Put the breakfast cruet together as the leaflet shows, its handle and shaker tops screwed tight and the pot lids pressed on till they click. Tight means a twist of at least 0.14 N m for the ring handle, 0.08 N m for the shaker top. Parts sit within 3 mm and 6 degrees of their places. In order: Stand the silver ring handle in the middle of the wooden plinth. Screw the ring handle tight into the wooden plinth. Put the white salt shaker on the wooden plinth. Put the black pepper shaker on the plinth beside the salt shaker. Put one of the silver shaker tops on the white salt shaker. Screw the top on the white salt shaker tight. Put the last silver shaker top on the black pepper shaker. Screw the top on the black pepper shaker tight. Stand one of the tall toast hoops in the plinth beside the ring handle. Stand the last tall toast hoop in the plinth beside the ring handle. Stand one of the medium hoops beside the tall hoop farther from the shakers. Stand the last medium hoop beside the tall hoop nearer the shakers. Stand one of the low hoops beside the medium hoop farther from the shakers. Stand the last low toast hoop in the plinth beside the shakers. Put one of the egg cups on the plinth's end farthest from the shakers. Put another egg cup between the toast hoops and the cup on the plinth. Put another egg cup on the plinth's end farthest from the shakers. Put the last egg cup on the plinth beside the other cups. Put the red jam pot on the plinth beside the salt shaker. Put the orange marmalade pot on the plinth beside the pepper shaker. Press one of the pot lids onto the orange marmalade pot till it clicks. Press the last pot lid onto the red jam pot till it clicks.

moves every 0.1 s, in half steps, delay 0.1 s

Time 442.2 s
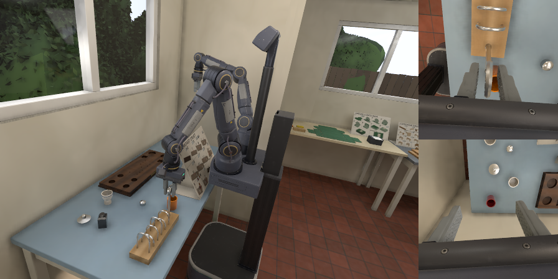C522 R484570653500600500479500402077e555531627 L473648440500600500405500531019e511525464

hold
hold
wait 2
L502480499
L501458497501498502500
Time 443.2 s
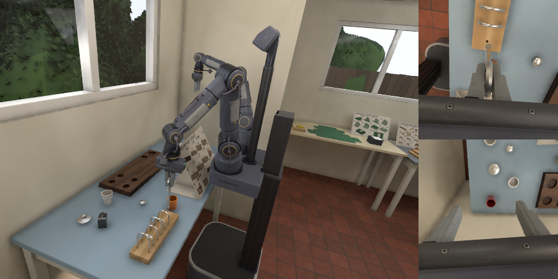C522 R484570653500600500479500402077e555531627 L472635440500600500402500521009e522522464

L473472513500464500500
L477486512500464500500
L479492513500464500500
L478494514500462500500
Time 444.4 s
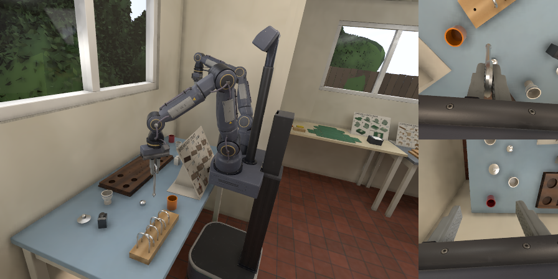C522 R484570653500600500479500402077e555531627 L453629450500600500419500441009e515523466

L471498519500464500500
L471496519500462500500
L472496516500462500500
L473496513500464500500
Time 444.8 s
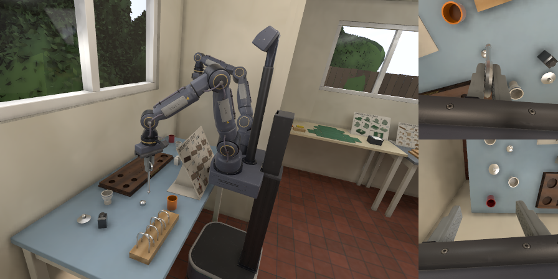C522 R484570653500600500479500402077e555531627 L446629454500600500439500421009e510524468

L474496515501464502500
L475498517501464502500
L472498516500464500500
L471496514500464500500
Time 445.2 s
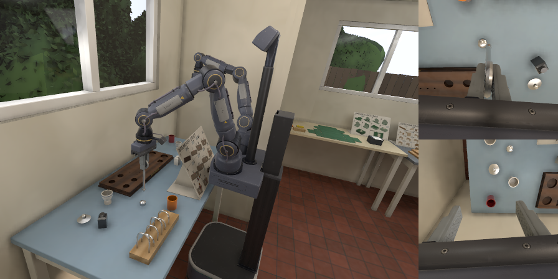C522 R484570653500600500479500402077e555531627 L440628457499600500463500407009e505525470

L472496516500462500500
L475496517500462500500
L476498516500464500500
L478498520501464502500
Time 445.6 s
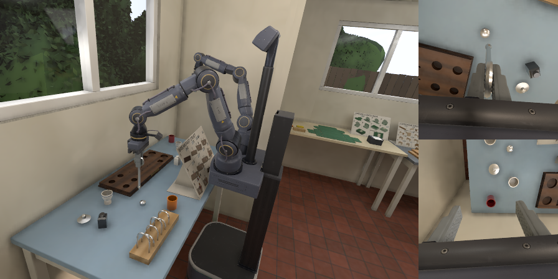C522 R484570653500600500479500402077e555531627 L434628461500600500491500400009e499527473

L481500523501464502500
L484498524500466500500
L492498516500478500500
L498498505
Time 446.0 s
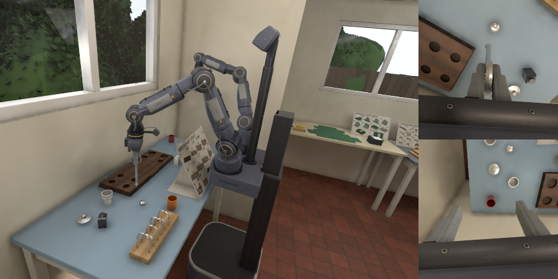C522 R484570653500600500479500402077e555531627 L429628466500600500517500401009e495528477

hold
hold
L493500514500484500500
L484502530500468500500
L480500541500464500500e480508534
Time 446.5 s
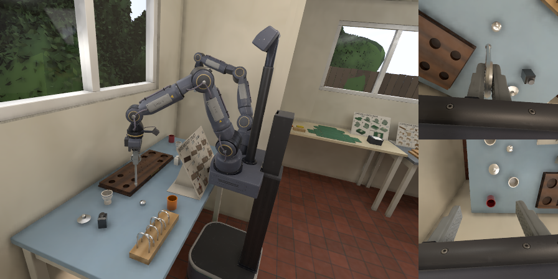C522 R484570653500600500479500402077e555531627 L428628467500600500523500403009e495528478

L483498542500464500500
L488498544500464500500
L495500545500464500500
L498500548500462500500
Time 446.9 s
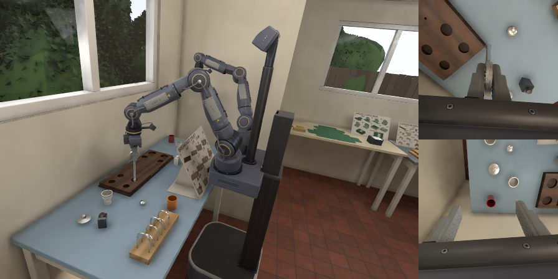C522 R484570653500600500479500402077e555531627 L424629476500600500549500413009e491530485

L497500549500464500500
L495500545501464502500
L497502545501464502500
L498504546500462500500
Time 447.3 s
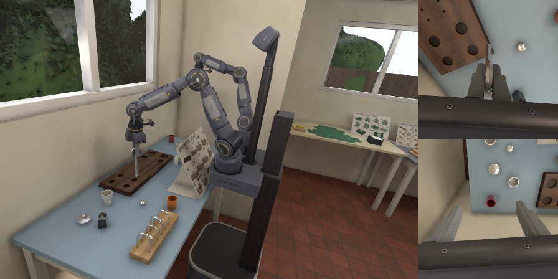C522 R484570653500600500479500402077e555531627 L423629487500600500571500430009e490530492

L497504545500464500500
L496502547500464500500
L495502545500462500500
L494502544500464500500
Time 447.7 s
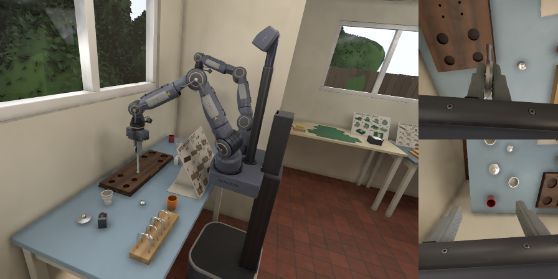C522 R484570653500600500479500402077e555531627 L422631497500600499588500453009e489531499

L494502544501464502500
L493500546501464502500
L492500549502464499500
L493504546500464500500
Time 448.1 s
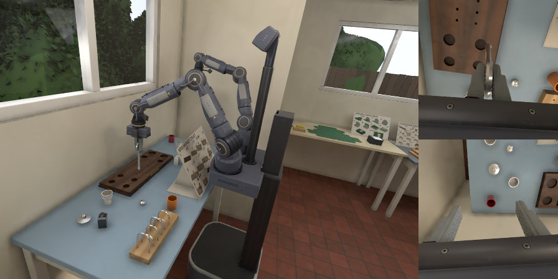C522 R484570653500600500479500402077e555531627 L420631508500600500598500480009e488533507

L494504548500462500500
L495502545500464500500
L494500544501464502500
L493502542501464502500
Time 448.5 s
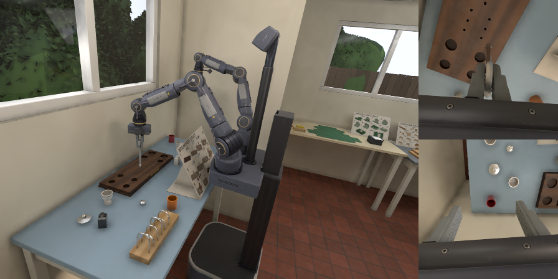C522 R484570653500600500479500402077e556531627 L418632518501600499600500508009e487537516

L494504544500464500500
L495506539500464500500
L496506536501464502500
L495512541500462500500
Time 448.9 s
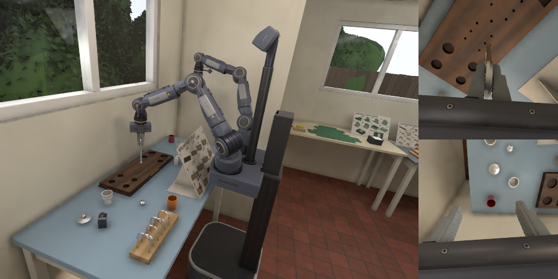C522 R484570653500600500479500402077e556531627 L416633528500600499594500535009e487540523

L494518544500464500500
L495522535500468500500
L498520522501474502500
L501516513501480502500
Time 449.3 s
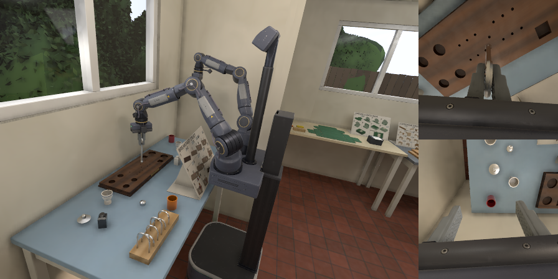C522 R484570653500600500479500402077e556531627 L415638537501600499581500559009e486545530

L503512507502486499500
hold
hold
L502498499500500500500
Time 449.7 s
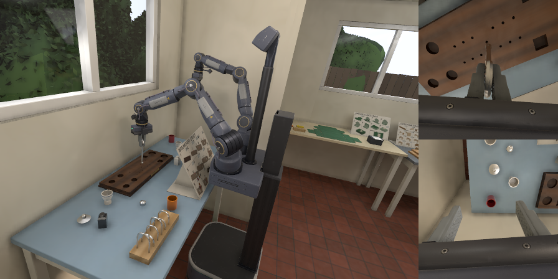C522 R484570653500600500479500402077e556531627 L415640539500600500574500567009e485547532

hold
L501500497
L501504497
L498510496
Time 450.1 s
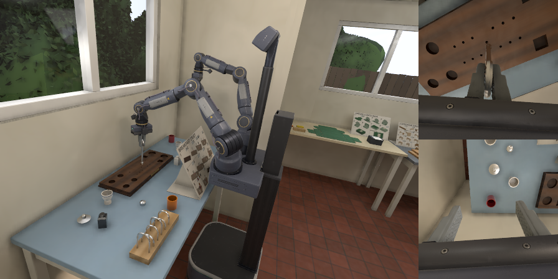C522 R484570653500600500479500402077e556531627 L415641539500600500574500567009e485548532

L497512497
L497512497499500503500
hold
L501500497
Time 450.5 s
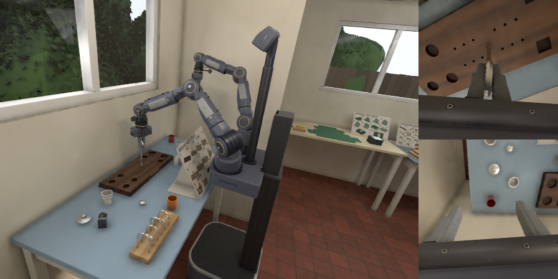C522 R484570653500600500479500402077e556531627 L414644539500600499574501567009e484549533

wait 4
L501498497
L500498496
hold
hold
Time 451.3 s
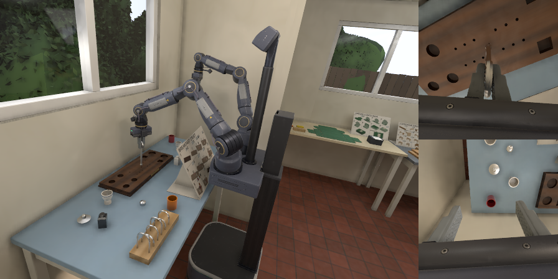C522 R484570653500600500479500402077e556531627 L414644538500600499574501567009e484549533

hold
L502500499
L503502501
L503502501
L500502500
L499502498
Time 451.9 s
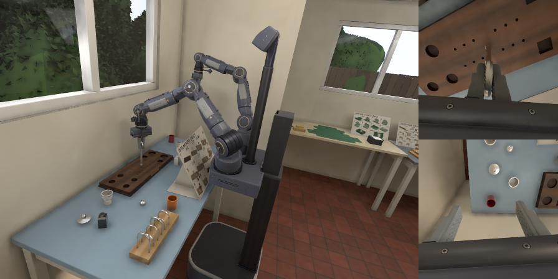C522 R484570653500600500479500402077e556531627 L414644539500600499574501567009e484549533

L501502497
L502502499
L502504499
L501504497
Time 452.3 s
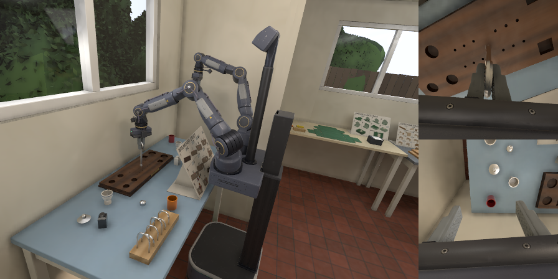C522 R484570653500600500479500402077e556531627 L414645539500600499574501567009e484550533

L501502497
L501502497
L502502499
L502502499
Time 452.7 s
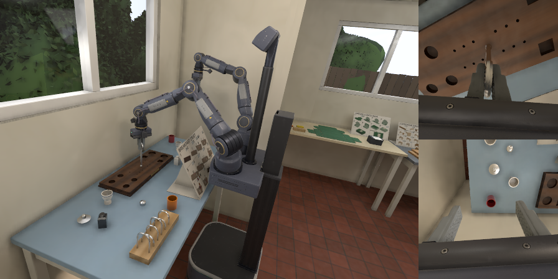C522 R484570653500600500479500402077e556531627 L414646539500600499574501567009e483550533

L502502499
L501498497
L499498498
hold
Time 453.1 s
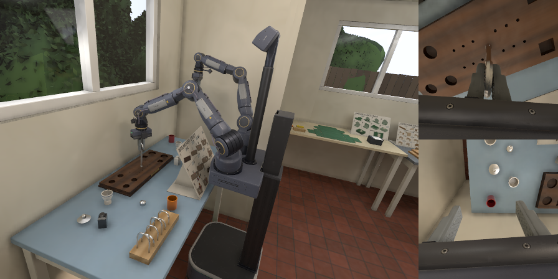C522 R484570653500600500479500402077e556531627 L414647539500600499574501567009e483551534

hold
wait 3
L500498500500514500500
L500500500500532500500
L500500500502542499500
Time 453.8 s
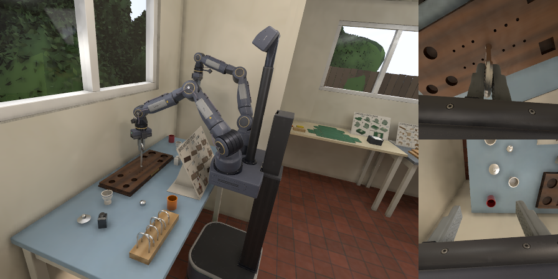C522 R484570653500600500479500402077e555531627 L414647539500600499577501564009e483551533

L500500500503546501500
L500500500501548502500
L499500498500546500500
L500502500500546500500
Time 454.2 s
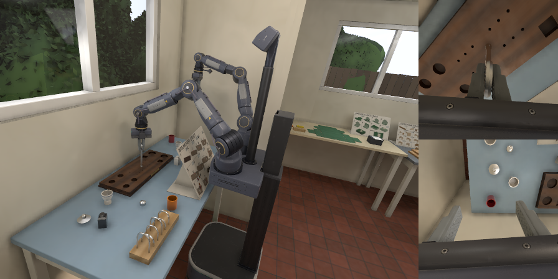C522 R484570653500600500479500402077e555531627 L414647539500600499594500535009e482549530

L500500500501546502500
L500500500503548501500
L500502500502546499500
L500500500500546500500
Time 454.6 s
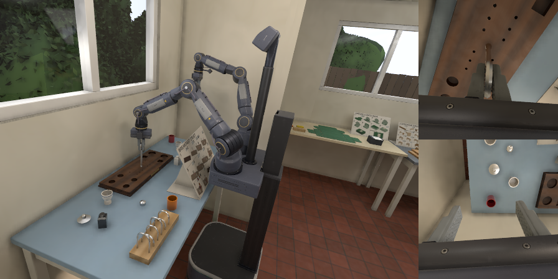C522 R484570653500600500479500402077e555531627 L414647539500600500600500501009e481548527

L500500500500548500500
L500500500503546501500
L500502500503546501500
L500500500500548500500
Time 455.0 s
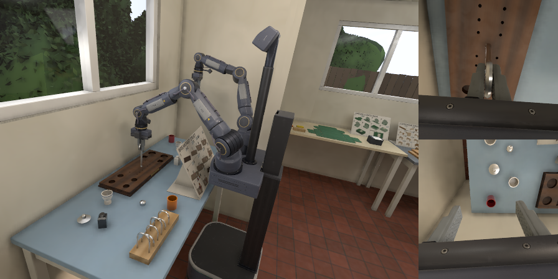C522 R484570653500600500479500402077e555531627 L414647539500600500595500468009e479547524

L500500500500548500500
L500500500501546502500
L500500500501546502500
L500502500502546499500
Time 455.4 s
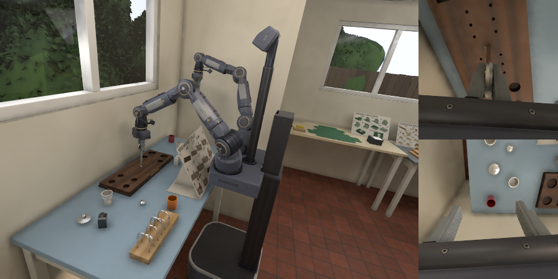C522 R484570653500600500479500402077e555531627 L414647539500600499578500437009e478547521

L500500500502546499500
L500500500501546502500
L500500500501548502500
L500502500500546500500
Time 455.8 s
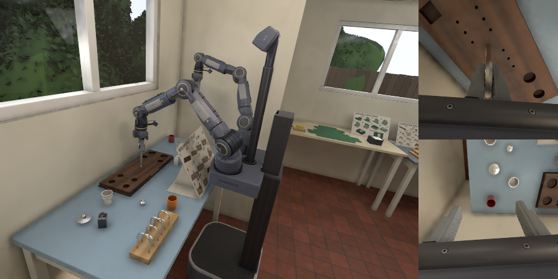C522 R484570653500600500479500402077e555531627 L414647539500600500551500414009e477546518

L500500500502546499500
L500500500502548499500
L500500500500548500500
L500500500501548502500
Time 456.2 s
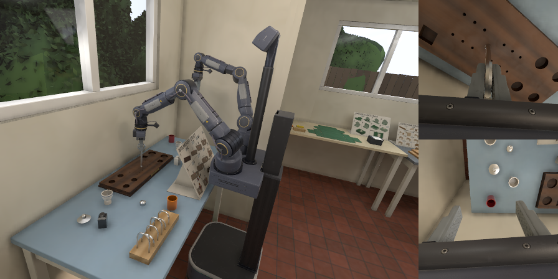C522 R484570653500600500479500402077e555531627 L414647539500600500519500402009e476546514

L500500500501546502500
L500502500500546500500
L500500500500546500500
L500500500501532502500
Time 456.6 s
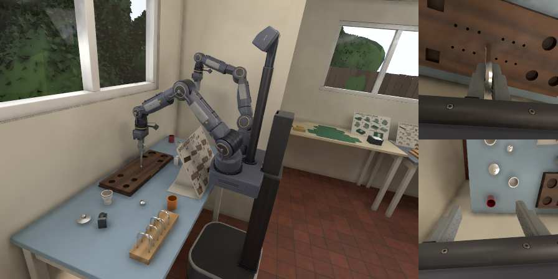C522 R484570653500600500479500402077e555531627 L414647539500600500484500401009e475547512

hold
hold
L500500500500502500500
L500500500500516500500
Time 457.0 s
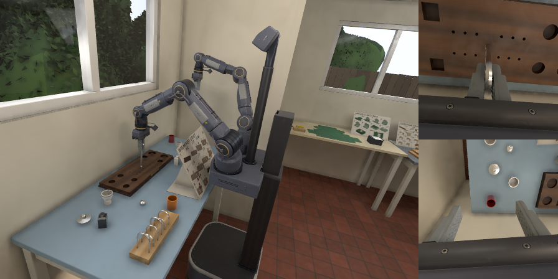C522 R484570653500600500479500402077e555531627 L414647539500600500470500404009e474547510

L500502500501534502500
L500500500503542501500
L500500500502546499500
L502500499500546500500
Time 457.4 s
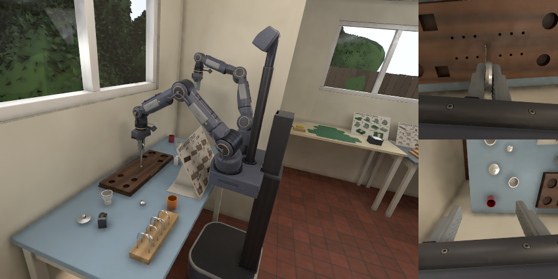C522 R484570653500600500479500402077e555531627 L414647539500600500451500413009e474547509

L502500499500546500500
L500500500500546500500
L500502500501546502500
L500500500501548502500
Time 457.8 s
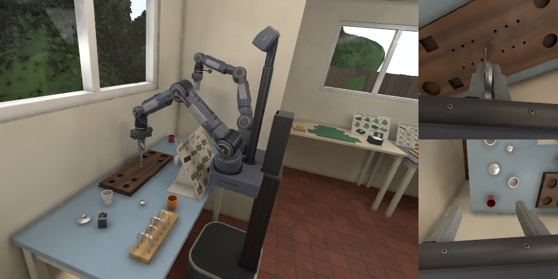C522 R484570653500600500479500402077e555531627 L414647539500600500425500434009e472547506

L500500500500546500500
L502500499500546500500
L502502499502546499500
L500500500502548499500
